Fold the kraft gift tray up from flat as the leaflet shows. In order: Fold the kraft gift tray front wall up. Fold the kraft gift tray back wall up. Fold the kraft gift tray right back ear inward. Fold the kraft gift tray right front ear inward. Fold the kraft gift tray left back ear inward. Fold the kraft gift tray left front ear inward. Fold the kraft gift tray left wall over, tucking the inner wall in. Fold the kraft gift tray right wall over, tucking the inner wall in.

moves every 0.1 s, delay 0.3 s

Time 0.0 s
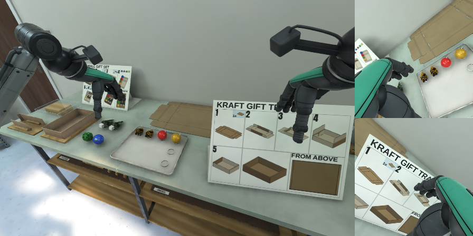C533 R559551315500600500529500596096t515488623i521606624m504606625r487607622l472604602e611544246 L442556350500600500471500404096t515512623i521394624m504394625r487393622l472396602e389561281 E517526

hold
B501503500
B502512500
B504525500
B506536500
B507545500
B508552500
L499500500 B510557500
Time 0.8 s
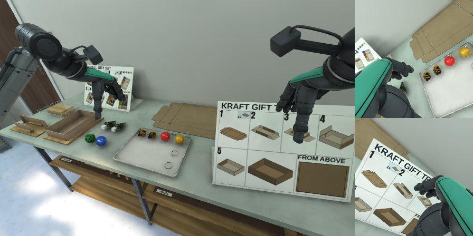C534 R555547319500600500530500595096t515488623i521606624m504606625r487607622l472604602e606541250 L439552354499600500470500405096t515512623i521394624m504394625r487393622l472396602e384558287 E517526

B510559500
B510558500
B509555500
B508549501
B507541501
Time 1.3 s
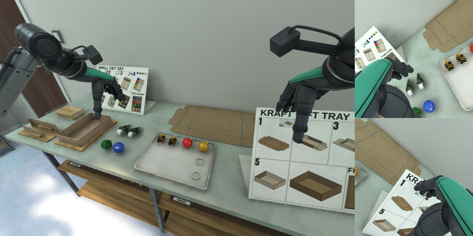C534 R555549320500600500528500596096t515488623i521606624m504606625r487607622l472604602e609542251 L438554353500600500472500404096t515512623i521394624m504394625r487393622l472396602e386560284 E517526

B505530500
B503518500
B502508500
B506507500
B514512500
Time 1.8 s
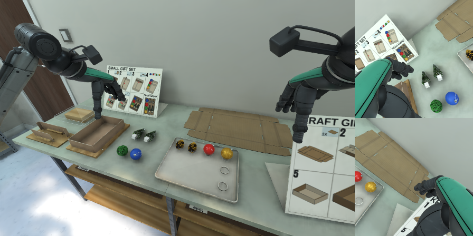C534 R556547317501600500529500596096t515488623i521606624m504606625r487607622l472604602e610540247 L440553351500600500471500404096t515512623i521394624m504394625r487393622l472396602e387558282 E517526

B522520500
B528527501
B532531501
B534532500
B533531500
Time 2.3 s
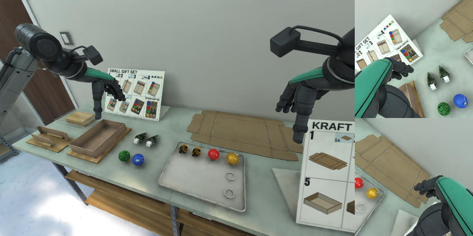C533 R559550321500600500530500595096t515488623i521606624m504606625r487607622l472604602e611544252 L443555356500600500470500404096t515512623i521394624m504394625r487393622l472396602e389561288 E517526

R502499498 B530529500
B525524500
B518517501
B510509501
hold
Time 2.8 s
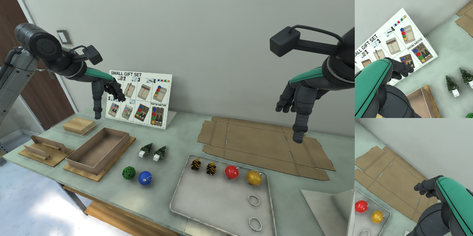C534 R561548320500600500529500596096t515488623i521606624m504606625r487607622l472604602e614541250 L445553354500600500471500404096t515512623i521394624m504394625r487393622l472396602e392558285 E517526

hold
B501501500
B502502500
B503503500
B504503500
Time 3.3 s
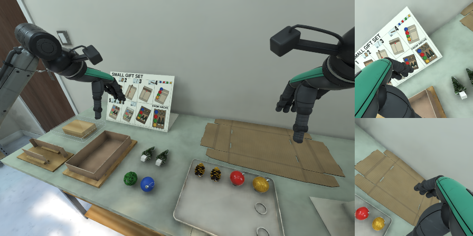C533 R562547317500600500530500595096t515488623i521606624m504606625r487607622l472604602e614540248 L446551352500600500470500405096t515512623i521394624m504394625r487393622l472396602e391558284 E517526

B504504500
B504504500
B504505500
B505505500
B506506500
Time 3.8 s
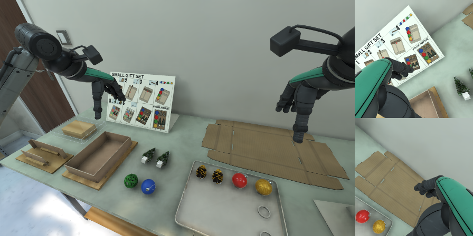C534 R560549317500600500529500596096t515488623i521606624m504606625r487607622l472604602e613542248 L444554352500600500471500404096t515512623i521394624m504394625r487393622l472396602e390560283 E517526

B507506500
B507506500
B507507500
B507507500
B508507500
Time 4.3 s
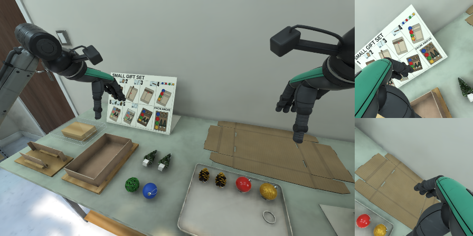C534 R560551320500600500530500595096t515488623i521606624m504606625r487607622l472604602e612545250 L443556354500600500470500404096t515512623i521394624m504394625r487393622l472396602e390562285 E517526

B508507500
B508508500
B508508501
B508507500
B507507500
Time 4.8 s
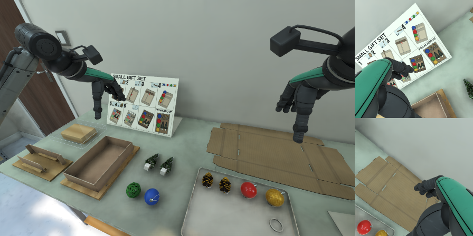C534 R561551318500600500530500596096t515488623i521606624m504606625r487607622l472604602e613545249 L444556353500600500470500404096t515512623i521394624m504394625r487393622l472396602e390562285 E517526

B507507500
B507507500
B507507500
B507506500
B506506500
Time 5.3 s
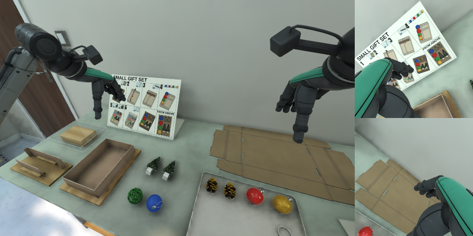C533 R560549318500600500530500595096t515488623i521606624m504606625r487607622l472604602e612542248 L444554352500600500470500405096t515512623i521394624m504394625r487393622l472396602e390560284 E517526

B506506500
B506505500
B505504501
B504504500
B503504500
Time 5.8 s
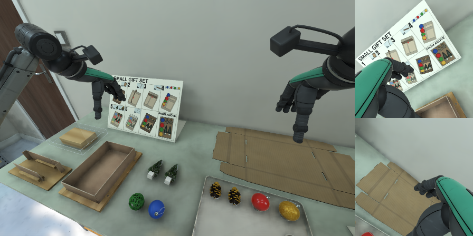C534 R562548313500600500529500596096t515488623i521606624m504606625r487607622l472604602e615541243 L446553347500600500471500404096t515512623i521394624m504394625r487393622l472396602e393559278 E517526

B503503500
B503502500
B502502500
hold
hold
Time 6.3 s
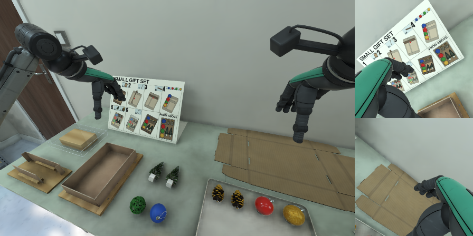C533 R564545316500600500529500596096t515488623i521606624m504606625r487607622l472604602e617538247 L447550350500600500471500404096t515512623i521394624m504394625r487393622l472396602e394555281 E517526

hold
hold
hold
hold
hold
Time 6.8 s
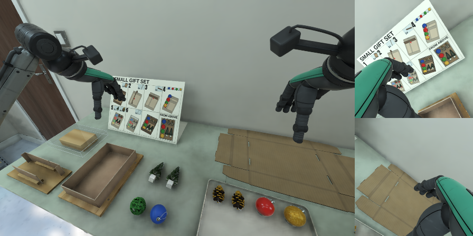C533 R560549316500600500530500595096t515488623i521606624m504606625r487607622l472604602e612542247 L443554352500600500470500405096t515512623i521394624m504394625r487393622l472396602e390559283 E517526

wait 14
E491503
E467513
E435525
E408536
E398539
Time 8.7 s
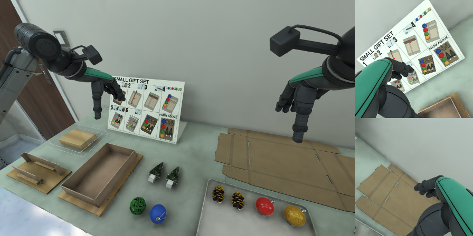C533 R560549317500600500530500595096t515488623i521606624m504606625r487607622l472604602e612542247 L443554351500600500470500405096t515512623i521394624m504394625r487393622l472396602e389559283 E516526

E410534
E441523
hold
hold
hold
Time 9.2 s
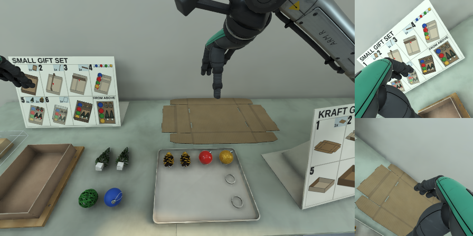C542 R519547334500600500491500600096t515488623i521606624m504606625r487607622l472604602e594540290 L398552322500600500509500400096t515512623i521394624m504394625r487393622l472396602e374557238 E490536

hold
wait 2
L504502501500501500500
L509505503500502500500t500499500i500501500r500501500
L517511507500503500500m500501500
L524516510500505500500t500499500i500501500m500502500r500502500l500501501
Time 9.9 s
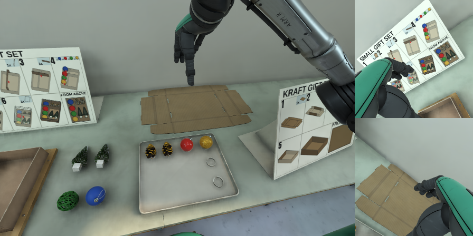C546 R504546336500600500476500597096t515488623i521606624m504606625r487607622l472604602e585539304 L387551306500600500524500403096t515512623i521394624m504394625r487393622l472396602e377557219 E486538

L532520512500506500500r500501500
L536523514500506500500t500499501i500501501m500502500r500501500
L538524516500507500500m500501500
L537523517500507500500t500498501i500502501m500502500r500502500l500501501
L536522518500507500500m500501500
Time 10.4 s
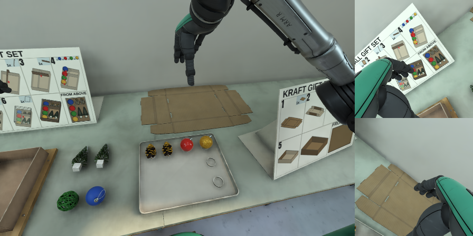C546 R504546336500600500476500597096t515488623i521606624m504606625r487607622l472604602e585539304 L399559310500600500516500401096t515511623i521396624m504396625r488395622l472397603e379562224 E486538

L535520519501507500500t500498500i500502500m500502500r500502500
L535519520501507499500t500495501i500502500m500501500l500501500
L536519520500507499500t500499500m500502500r500502500l500501500
L536520520500506500500
L536520520501506500500t499500500i500501500m500502500r500502500l499499500
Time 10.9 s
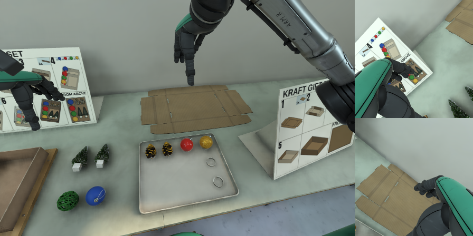C546 R504546336500600500476500597096t515488623i521606624m504606625r487607622l472604602e585539304 L419571321499600500503500400094t515508624i521399626m504398625r488397622l472399604e386569235 E486538

L536518520501506500500t500495501i500503501
L536516520500507500500t500498500i500502500m500502500r500502500l499499499
L536515519500507500500t500496501i500502500
L537515519501506500500t500489502i500506501m500504501r500503500l500501501
L538515521501506500500t499500500i501500500m500501500r500502500l500499500
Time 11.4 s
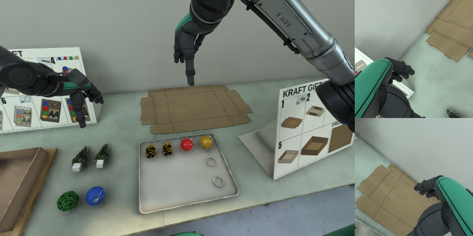C546 R504546336500600500476500597096t515488623i521606624m504606625r487607622l472604602e585539304 L439582332499600499491499400088t515504625i521401626m504400625r488400622l472401605e396574248 E486538

L538515524501506499500t500493501i500504501m500503500r500503500l500502501
L537514525501506499500t500506498i500498499l500499499
L536513525501506500500t500502498i500502499m500503500r500503500l500502501
L536512524501506500500t500503498l500502501
L537512523501506500500t500494501i500503501m500503500r500502500l500504502
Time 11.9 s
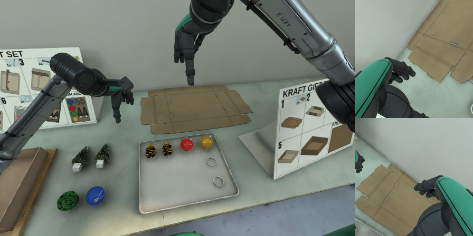C546 R504546336500600500476500597096t515488623i521606624m504606625r487607622l472604602e585539304 L459590344500600499479499402078t515498626i521405626m504404625r488404621l472403606e410576259 E486538

L536512524501506499500t500498500i500501500m500502500l500499499
L534513526501506499500t500492501i500505500r500503500l500502501
L533514527501506500500t500502499i500499499m500502500l500502501
L533515526501505500500t500501500i500499500m500501500r500503500l500505502
L533517525501505499500t500492500i500504500m500503500e531483516
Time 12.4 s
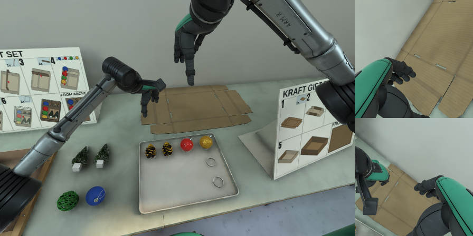C546 R504546336500600500476500597096t515488623i521606624m504606625r487607622l472604602e585539304 L477597356499600499469499405075t515497625i521407626m504407625r488406621l472405607e423575268 E486538

L531520524501505499500t500499500i500503500r500502500l500501500e528476516
L526521522501503499500t500496500i500503500l500501500e529474514
L520521519501502499500t500492499i500505500m500505499
L513516513t500500499i500501500m500501500l500501501e527485505
L508511507501501500500t500504500i500499500
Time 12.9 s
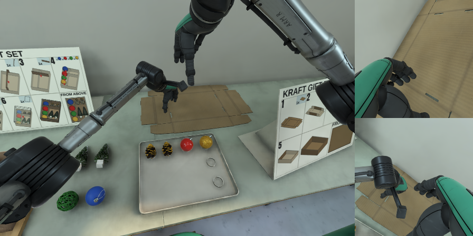C546 R504546336500600500476500597096t515488623i521606624m504606625r487607622l472604602e585539304 L495606370499600499458499409066t515492625i521412625m504410625r488410621l472409608e440565278 E486538

L503504504
Lt500503500
hold
hold
hold
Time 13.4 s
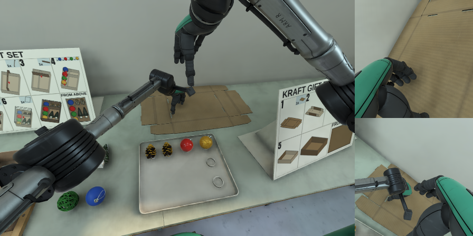C546 R504546337500600500476500597096t515488623i521606624m504606625r487607622l472604602e585539304 L502614377499600500456500410067t515494625i521412626m504412625r488411621l472409609e453558280 E486538

L499502499
L499504498e495500501
L500504498
L500503499
L500504499
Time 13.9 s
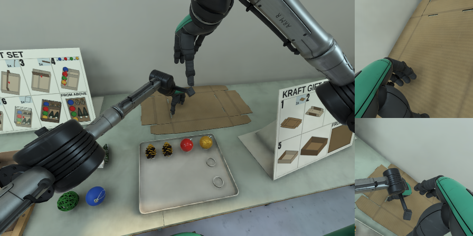C546 R504546337500600500476500597096t515488623i521606624m504606625r487607622l472604602e585539304 L502615376499600500456500410067t515494624i521412626m504412625r488411621l472410609e453558280 E486538

L500505499e499498501
L500504500
L500503501
L501503500
L500503500e502497501
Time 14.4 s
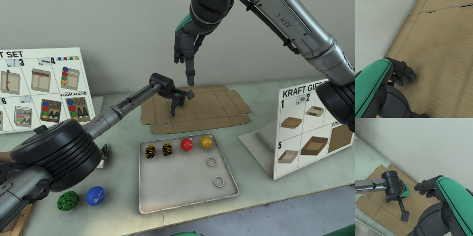C546 R504546337500600500476500597096t515488623i521606624m504606625r487607622l472604602e585539304 L502617376499600500456500410067t515494624i521412626m504412625r488411621l472410609e452558281 E486538

L500500500
hold
hold
hold
hold
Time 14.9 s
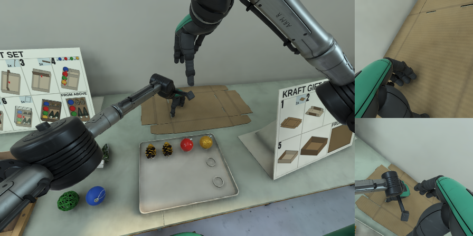C546 R504546337500600500475500597096t515488623i521606624m504606625r487607622l472604602e585539305 L502618377499600500456500410067t515494624i521412626m504412625r488411621l472410609e453557281 E486538

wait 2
L500501500
L500502500m500499500
L500503499
hold
Lm500498501
L500504500
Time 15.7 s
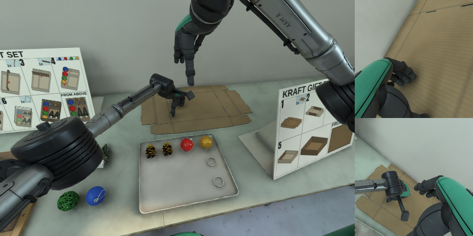C546 R504546337500600500476500597096t515488623i521606624m504606625r487607622l472604602e585539305 L502618377500600501456500410067t515494624i521412625m504412625r488411621l472410609e453557281 E486538

L499504499
L497504499
L494504499
L491504498t500501500
L487504497
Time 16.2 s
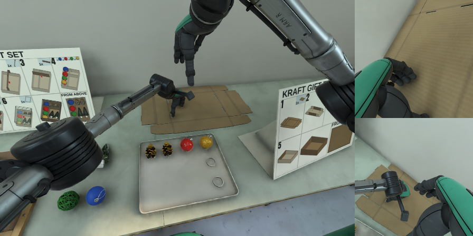C546 R504546337500600500476500597096t515488623i521606624m504606625r487607622l472604602e585539305 L502618377500600501456501410067t515494624i521412626m504412625r488411621l472410609e452557281 E486538

L484505497
L482505496m499501500
L480504495m498503500
L478504495
L477504495t500497500i500501500m499501500
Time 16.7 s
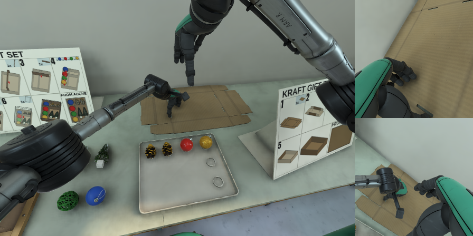C546 R504546337500600500476500597096t515488623i521606624m504606625r487607622l472604602e585539305 L496618375500600502456501410070t515495624i521412626m505408625r488411621l472410609e444559281 E486538

L476505495t498493500i500504500m500501500
L475505495m501501500
L474505495t497498500i500502500m501503500
L474505495t496503500i500499500
L474505495t496506500i500498500m500502500
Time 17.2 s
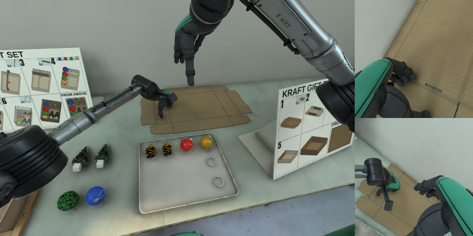C546 R504546337500600500476500597096t515488623i521606624m504606625r487607622l472604602e585539305 L485618373500600500456500410059t519487624i521415625m504410625r488411621l472410609e432561278 E486538

L475505495
L477505495t497506500
L479505495i500499500
L481505496
L482505496
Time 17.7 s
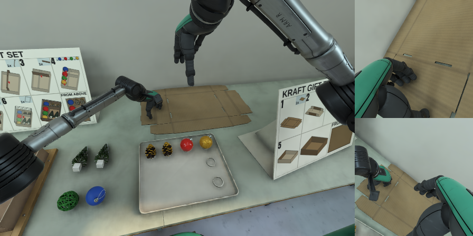C546 R504546337500600500476500597096t515488623i521606624m504606625r487607622l472604602e585539305 L474618371500600501456500410060t518488624i521414626m504412625r488411621l472410609e424563276 E486538

L485505497t498503500
L487505497
L490505498m499500500
L493505498
hold
